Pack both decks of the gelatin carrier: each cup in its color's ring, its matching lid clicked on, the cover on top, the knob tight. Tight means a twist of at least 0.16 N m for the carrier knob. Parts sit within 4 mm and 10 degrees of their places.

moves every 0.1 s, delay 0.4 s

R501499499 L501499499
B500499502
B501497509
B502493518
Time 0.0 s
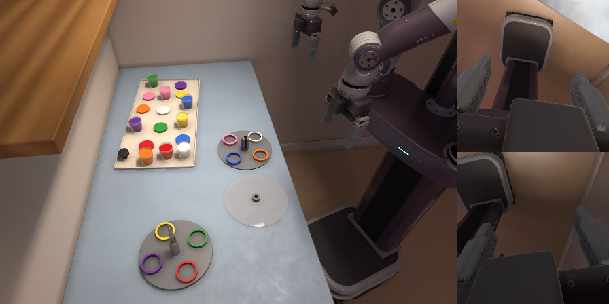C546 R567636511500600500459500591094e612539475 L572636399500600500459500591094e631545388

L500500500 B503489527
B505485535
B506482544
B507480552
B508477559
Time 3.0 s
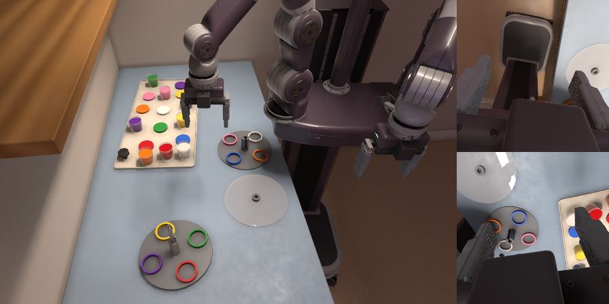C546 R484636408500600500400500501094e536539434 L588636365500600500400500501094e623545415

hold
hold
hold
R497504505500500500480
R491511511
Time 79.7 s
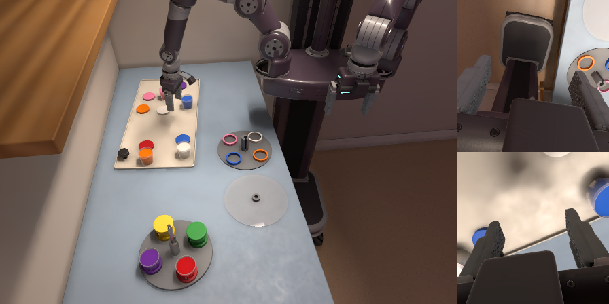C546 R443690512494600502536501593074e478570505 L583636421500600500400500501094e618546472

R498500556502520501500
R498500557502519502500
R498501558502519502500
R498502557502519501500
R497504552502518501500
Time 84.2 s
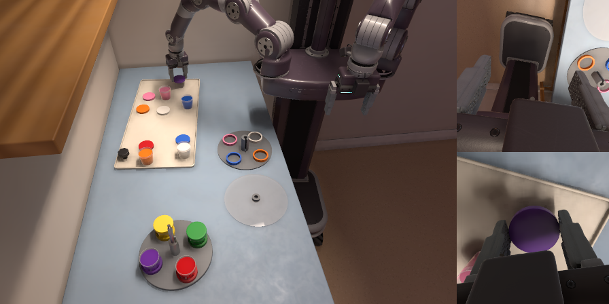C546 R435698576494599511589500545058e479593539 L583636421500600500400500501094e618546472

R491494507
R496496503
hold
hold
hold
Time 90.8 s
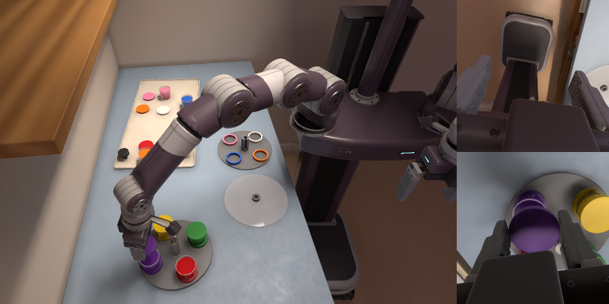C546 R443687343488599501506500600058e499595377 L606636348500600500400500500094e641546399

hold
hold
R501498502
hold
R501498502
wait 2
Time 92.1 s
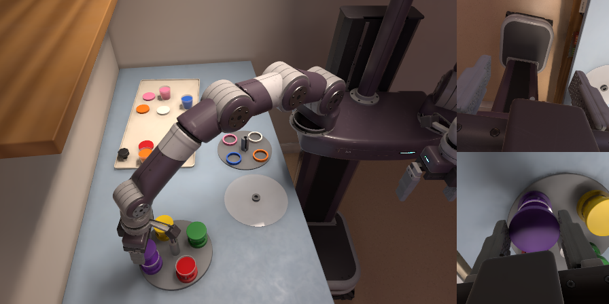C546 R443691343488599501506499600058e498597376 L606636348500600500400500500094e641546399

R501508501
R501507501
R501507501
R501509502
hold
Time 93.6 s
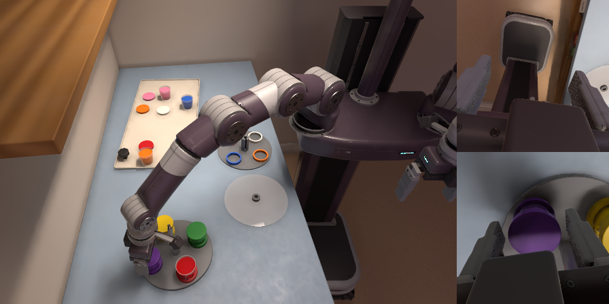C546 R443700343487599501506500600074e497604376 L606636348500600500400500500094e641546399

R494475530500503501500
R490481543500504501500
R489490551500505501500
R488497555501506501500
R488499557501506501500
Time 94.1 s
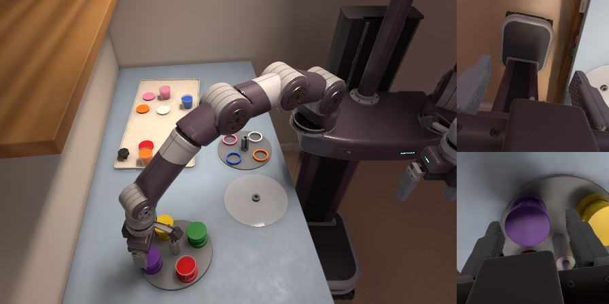C546 R442691349487599501507500600074e498594380 L606636348500600500400500500094e641546399

R489499557501506502500
R490498556501506502500
R490498556501506502500
R490499556501506501500
R489499556501506501500
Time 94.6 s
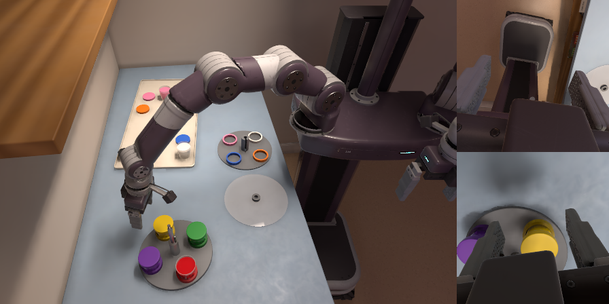C546 R435689379484599502518500598074e494587395 L606636348500600500400500500094e641546399

R489499556501506502500
R489499556501506502500
R489499556501506502500
R489499556501506502500
R489500556501506502500
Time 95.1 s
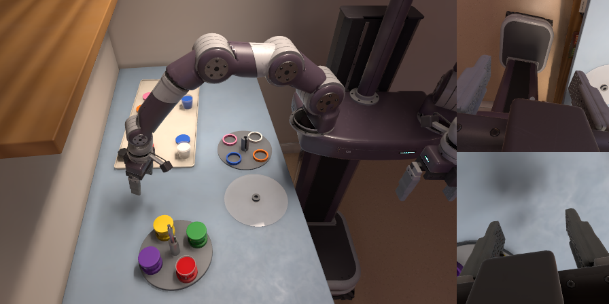C546 R429689409482598505528500596074e491585410 L606636348500600500400500500094e641546399

R488499555501506502500
R487499555501506502500
R487500555502506502500
R487503554502505502500
R489507549501505502500
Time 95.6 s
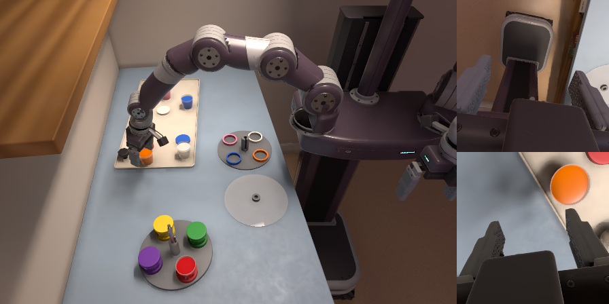C546 R423689438480598507539501592074e488589426 L606636348500600500400500500094e641546399

R491510542501505501500
R494511528501503501500
R496511516
R499507506
hold
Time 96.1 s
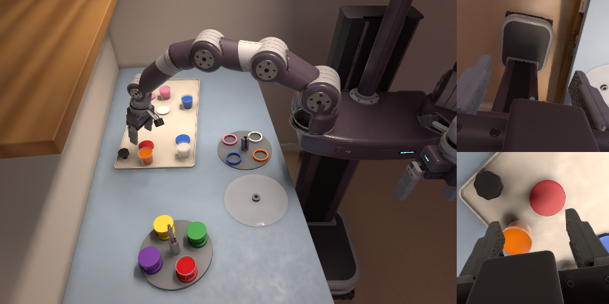C546 R417692461479597510546500589074e486600440 L606636349500600500400500500094e641546399

hold
hold
hold
R500499499
R500499498
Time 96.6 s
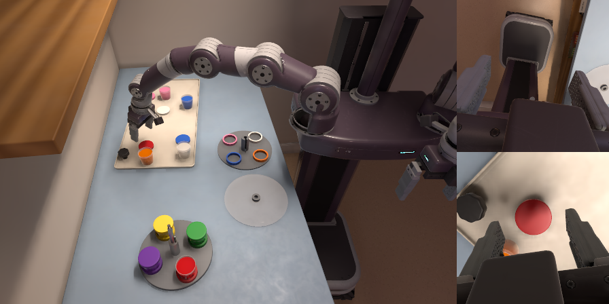C546 R416695465479597511547500588074e486604443 L606636348500600500400500500094e641546399

hold
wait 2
R502509500
R501521499
R501528499500501500500
R500527500
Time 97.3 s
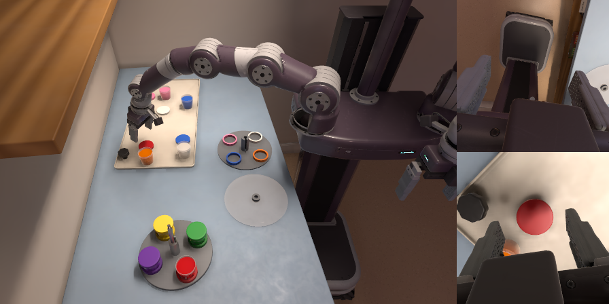C546 R416695465479597511547500588074e486604442 L606636348500600500400500500094e641546399

R501521500
R501513500
R501507499
R501504499
R501501499
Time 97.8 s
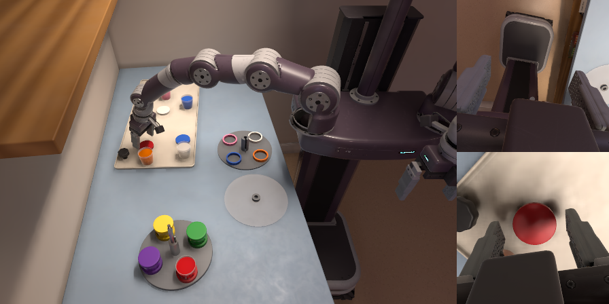C546 R416708465479597511548500588074e485616442 L606636348500600500400500500094e641546399

hold
R501499500
R501499500500500501470
hold
hold
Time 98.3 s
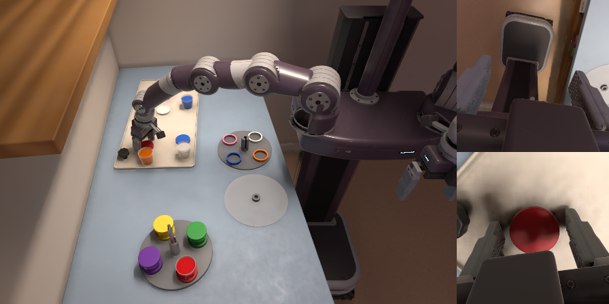C546 R416711465479597511548500588074e485618442 L606636348500600500400500500094e641546399

hold
R501497500
R501489499
R502479498
R503467495
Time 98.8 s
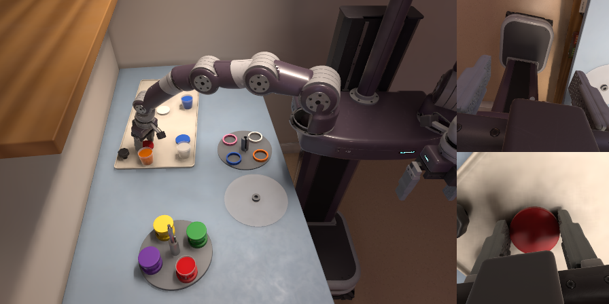C546 R416711465478597511548501588058e485618442 L606636348500600500400500500094e641546399

R504458490
R510457477500500499500
R516462463
R520472454
R522481450
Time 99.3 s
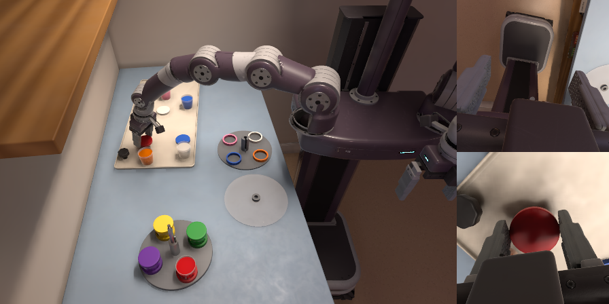C546 R416699463477597511548501588058e486605441 L606636349500600500400500500094e641546399

R523486448
R523487448e508474471 Le499501500
R523488449
R523489449
R523489448
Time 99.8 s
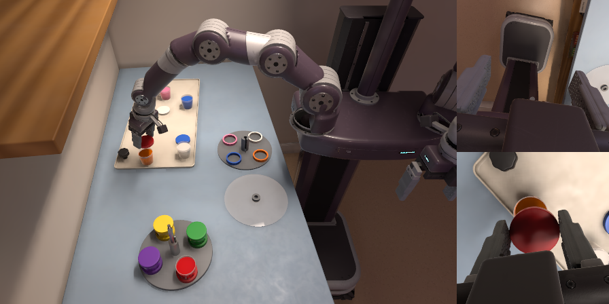C546 R426685440478597512548500588058e491584428 L606636348500600500400500500094e641546399

R523487446
R523486446
R524487447
R523486448
R522486449
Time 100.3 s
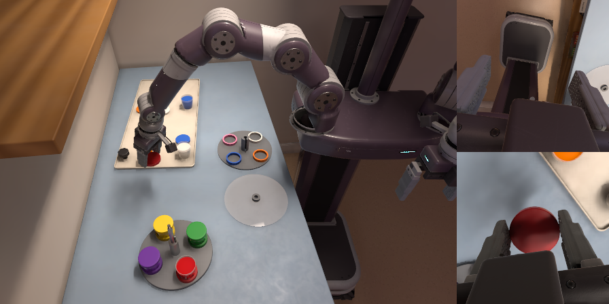C546 R438678411478597512548500588058e498573413 L606636348500600500400500500094e641546399

R523488449
R523489449
R522487449
R522486449
R523487449
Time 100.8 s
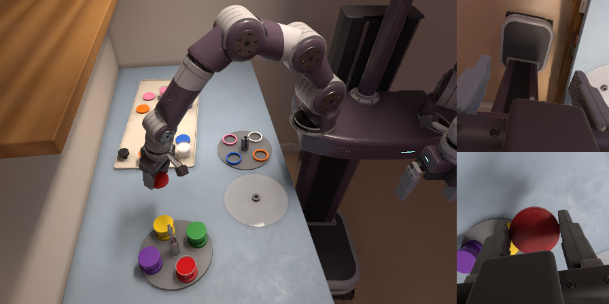C546 R448672386478597512548500588058e506567398 L606636348500600500400500500094e641546399

R523488448
R523492448
R523499450
R520514455
R516529463
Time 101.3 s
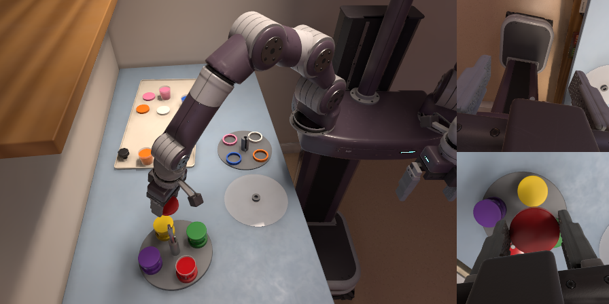C546 R460665357478597512548500588058e515566385 L606636348500600500400500500094e641546399

R510539476
R505540489
R502532497
R501522500
R502511501
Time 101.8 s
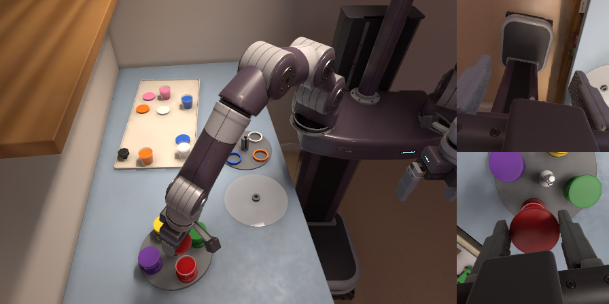C546 R468676338479597512548499588058e517576372 L606636348500600500400500500094e641546399

hold
hold
hold
hold
hold
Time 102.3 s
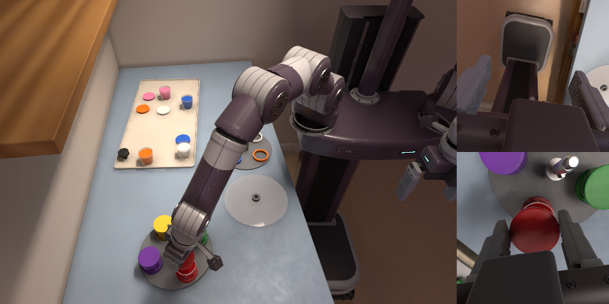C546 R468686337478597511548500588058e515583369 L606636348500600500400500500094e641546399

R501499502
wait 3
R501508502
R502517503
R502522502
R501520501
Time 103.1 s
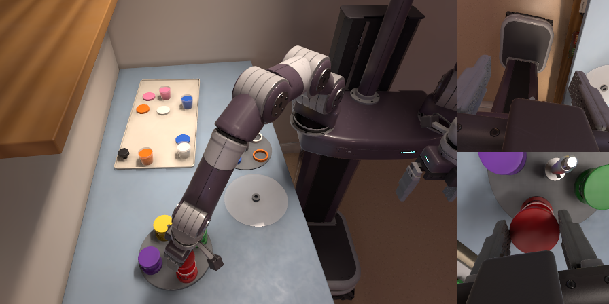C546 R468686338478597512548500588058e515583369 L606636348500600500400500500094e641546399

R502516501
R501511501
R501508501
R501507502
R501508502
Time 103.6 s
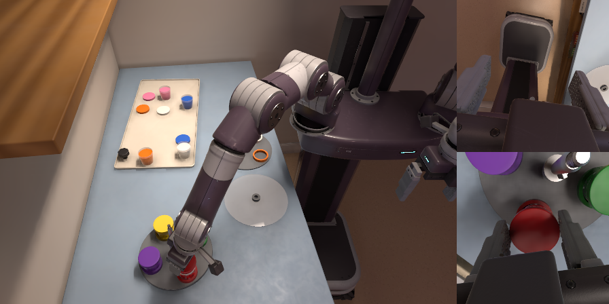C546 R469696338479597512548500588058e513590367 L606636348500600500400500500094e641546399

R501510502
hold
hold
R501506501
R501503501501500499516
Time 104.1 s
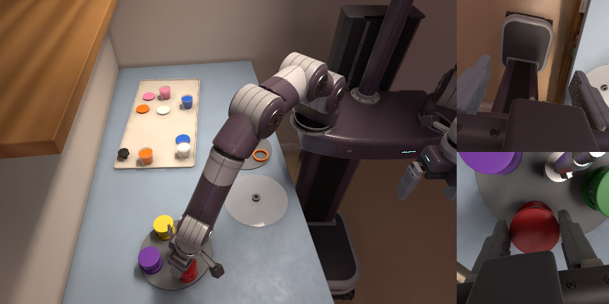C546 R469698338478597511548501588058e513592367 L607636348500600500400500500094e641546399

R501502501
hold
R501498501
R502496502
R502489502
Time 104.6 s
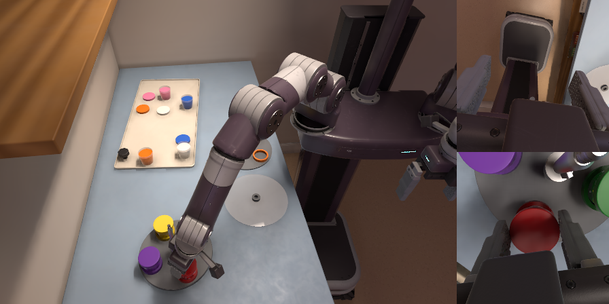C546 R469699338479597512548499588074e513593366 L606636348500600500400500500094e641546399

R503481503
R510475513500503501500
R517473525500507501482
R521479539501513501500
R522488548502517501500
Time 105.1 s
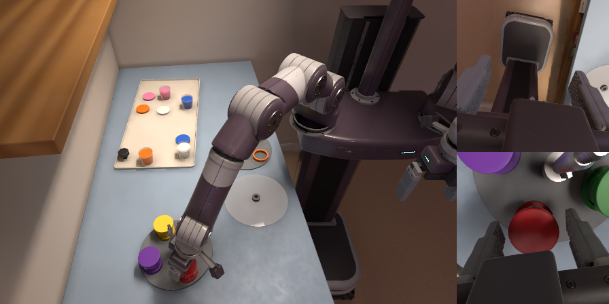C546 R469695339479597512548500588074e513589367 L606636348500600500400500500094e641546399

R520495553502519502500
R517497556502519502500
R514497557502519501500
R512497558503520501500e496488521 Le500501500
R511497557503520501500
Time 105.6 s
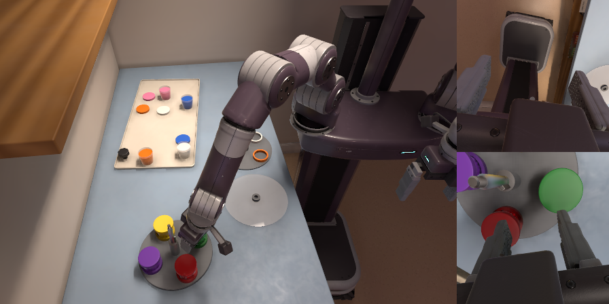C546 R479687358479596518566501575056e518575377 L606636348500600500400500500094e641546399

R510498557503520501500
R509498556503519501500
R508497556503519501500
R509498556504519501500
R510499557504520501500
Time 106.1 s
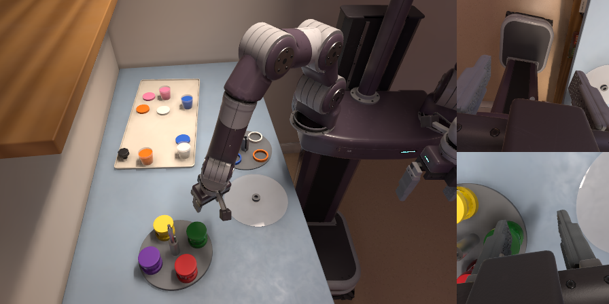C546 R484686384484595526586500551056e517569389 L606636348500600500400500500094e641546399

R511499557503520501500
R512499557503519500500
R515498556504519500500
R519496555504519500500
R523496552504519500500
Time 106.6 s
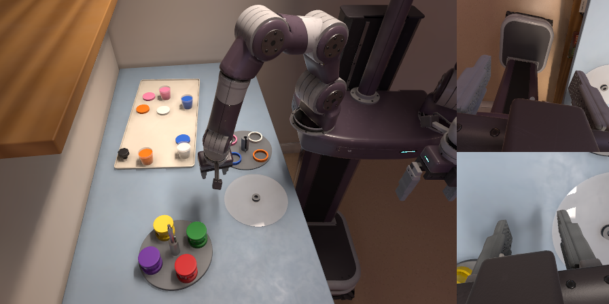C546 R488686413493594534598500518056e516567405 L606636348500600500400500500094e641546399

R527497550504519500500
R531498547504519500500
R535500544503519499500
R536503537503518499500
R534506530503515499500
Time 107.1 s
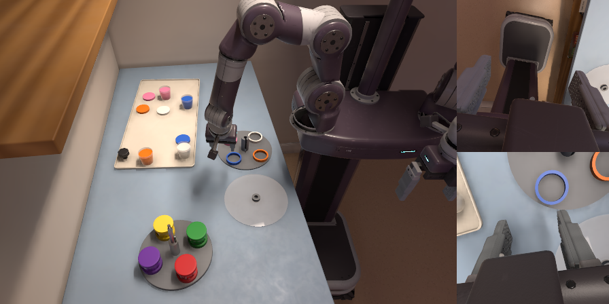C546 R497685441506592539599500484056e517566421 L606636348500600500400500500094e641546399

R525509519502510499500
R515510511502505500500e506512507
Re505509501
R502501501501501500500
hold
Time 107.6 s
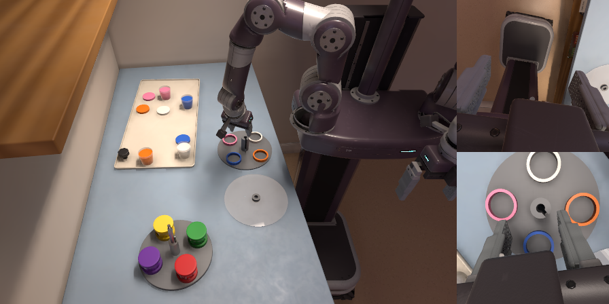C546 R515688461520590538589500454056e522569433 L606636349500600500400500500094e641546399

hold
hold
hold
hold
R502500499
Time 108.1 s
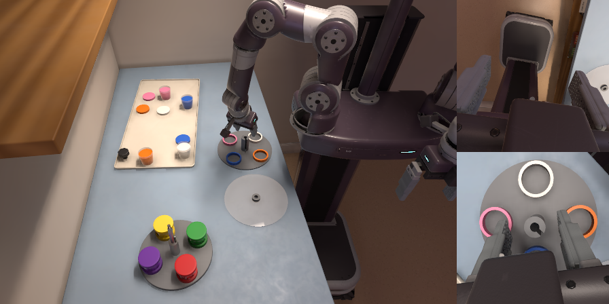C546 R516689462521590539588500453056e523571434 L606636348500600500400500500094e641546399

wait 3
R500510501e499511501
R499521501e497522501
R499527500e497527501
R500527499
R502522499
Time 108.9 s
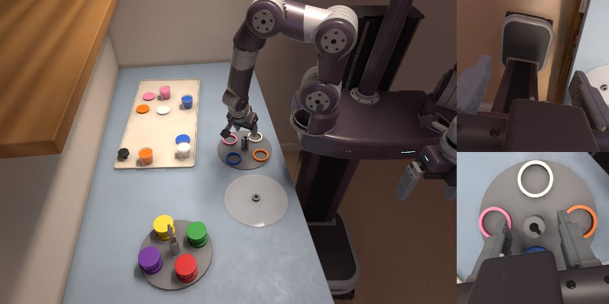C546 R517691462521590539588500453056e523573434 L606635348500600500400500500094e641546399

R502515499
R501508499
R501504499
hold
hold
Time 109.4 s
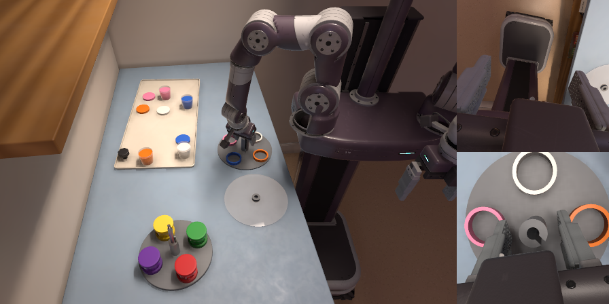C546 R516704462521590539588500452056e520585434 L606636348500600500400500500094e641546399

hold
R501499500500500500460
R501499500500500500460
R501499500500500500460
R501499500500500500481
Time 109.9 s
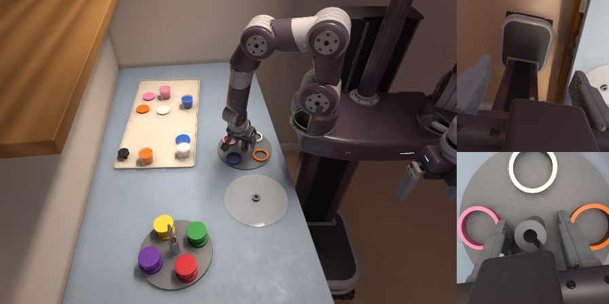C546 R516705462521590539588500453056e520586434 L606636348500600500400500500094e641546399

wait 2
R500495500
R500486500
R500473500500498500500
R501459500500496500500
R500449500500493500500
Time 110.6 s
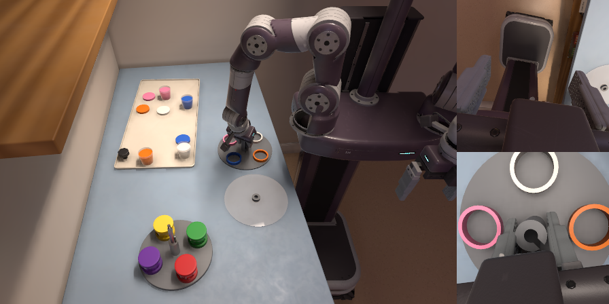C546 R516704462521590539588500453033e520585434 L606636348500600500400500500094e641546399

R500444500500490499500e524454491 Le500499500
R498443497501488499500e521452490 Le500500500
R494444492501487499500
R489451481500487499500
R483463469500487499500
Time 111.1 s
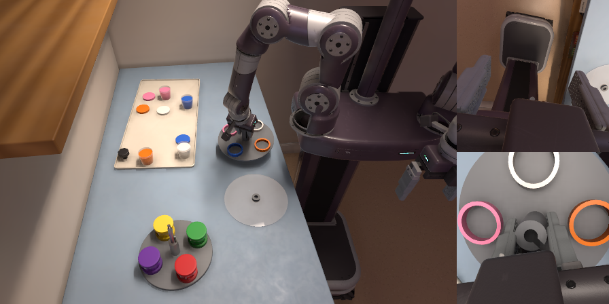C546 R516686462517590540592501460033e530566431 L606636348500600500400500500094e641546399

R478477458500487500500
R475488451500487500500
R473495449499487500500
R473497448499487500500
R473496449499487500500
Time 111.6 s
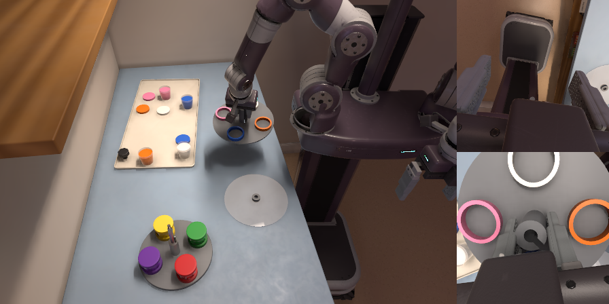C546 R509661449506589544599500485033e540550422 L606636348500600500400500500094e641546399

R475496449499486500500
R476496450499486500500
R475495450499487500500
R474495449499487500500
R474496447499486501500
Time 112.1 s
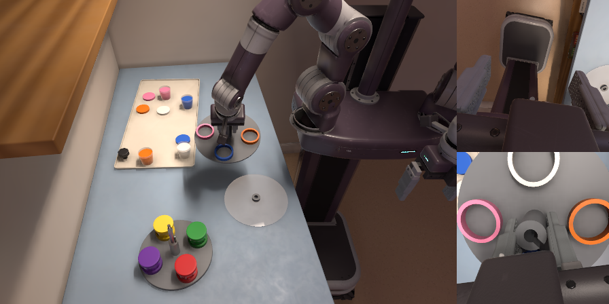C546 R496659425497589545600500507033e535551411 L606636348500600500400500500094e641546399

R475496446499486501500
R477497448499486500500
R477497449499487500500
R475497449499487501500
R474497448499486501500
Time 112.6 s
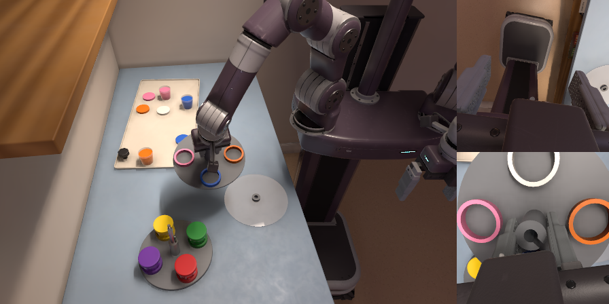C546 R481657396486590542594499533033e529555398 L606636348500600500400500500094e641546399

R473498449499486501500
R475499452499487501500
R479503456499488501500
R484507466499491501500
R490510479500494501500
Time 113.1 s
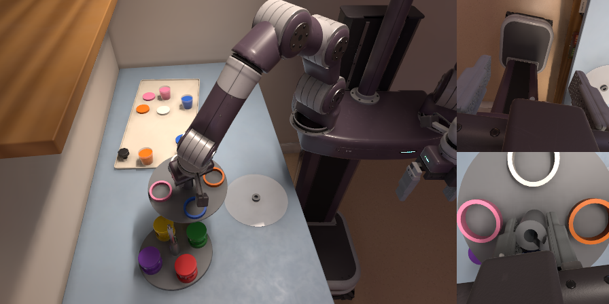C546 R469656371478590538585499553033e522563385 L606636348500600500400500500094e641546399

R495508490
hold
hold
hold
hold
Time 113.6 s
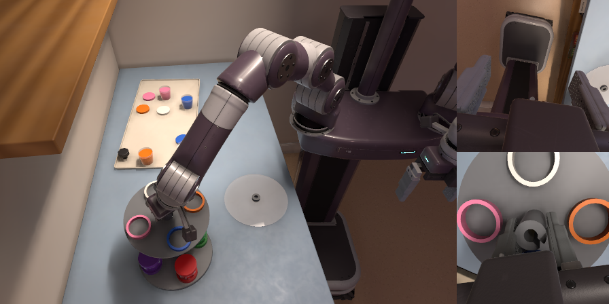C546 R460661353471590534576500565033e517570375 L606636348500600500400500500094e641546399

hold
Re499496499
hold
hold
hold
R502498500496499498500
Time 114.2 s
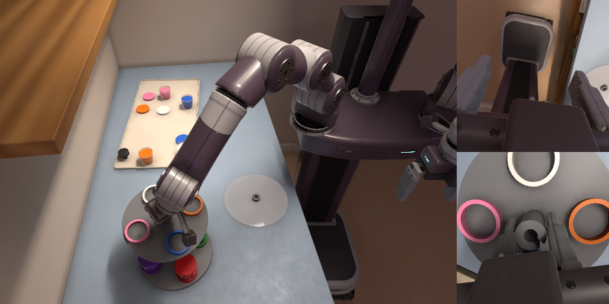C546 R460661353471590533576500565033e516570375 L606636348500600500400500500094e641546399

R503499499492499495500
R503499500492499495500
R503500500494499496500
R502499500496499497500
R501498500498500499500
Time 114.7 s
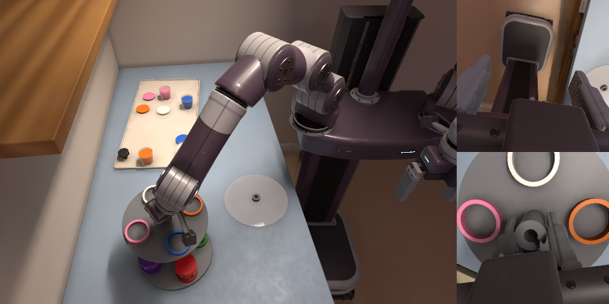C546 R460661353474592528575501566033e516568376 L606636348500600500400500500094e641546399

hold
hold
R502502501499500500500
R502506502498500499500
R501510502
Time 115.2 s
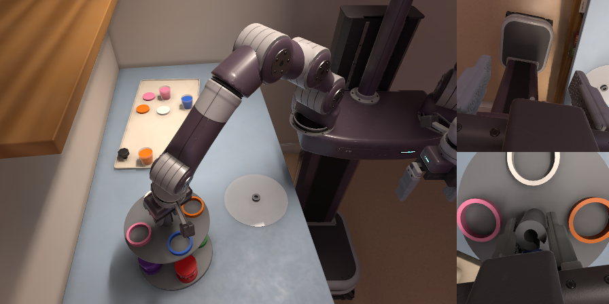C546 R460661352478595522575502567033e515567378 L606636348500600500400500500094e641546399

R501512501
R502512501
R502510501
R501506501
R501503501
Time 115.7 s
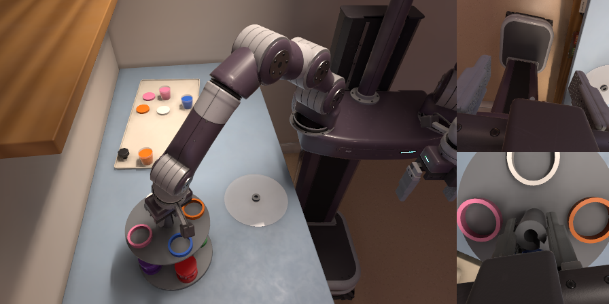C546 R460665352479596520575502567033e514569378 L606636348500600500400500500094e641546399

R501501501
hold
hold
hold
R501506501
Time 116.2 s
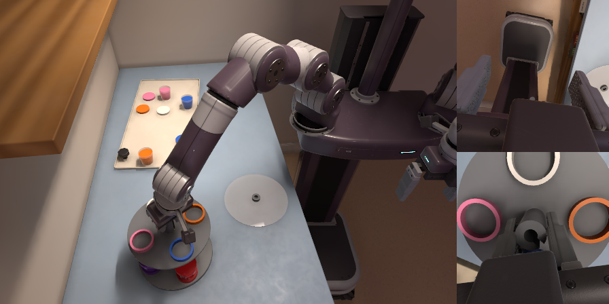C546 R460670352479596520575502567033e513571377 L606636348500600500400500500094e641546399

R501515501
R501519501
R501517501
R501516502
R502515502
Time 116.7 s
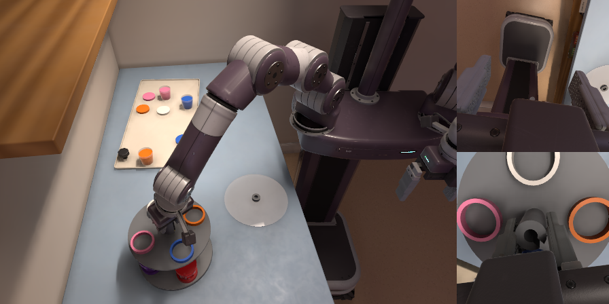C546 R460675352479596521575502567033e512574376 L606636348500600500400500500094e641546399

R502514501
R502511501
R501507501
R501504501
R501501501
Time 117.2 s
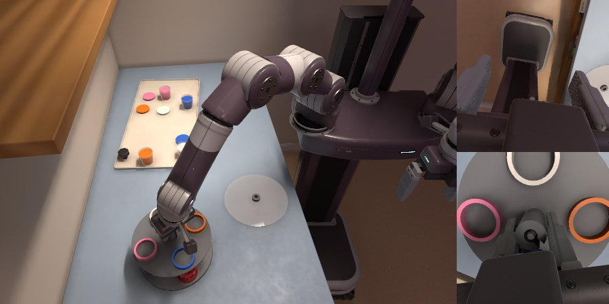C546 R460683353479596520575503567033e510579374 L606636348500600500400500500094e641546399

hold
hold
R501498501500500500523
hold
hold
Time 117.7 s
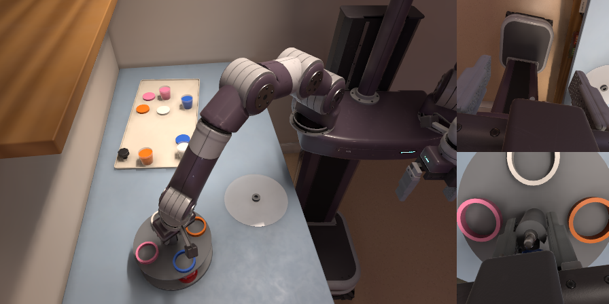C546 R460686353479596520575502567033e509581373 L606636348500600500400500500094e641546399

hold
R501498501
R501491501
R500481501
R499467505499500500500
R497459512499500499518
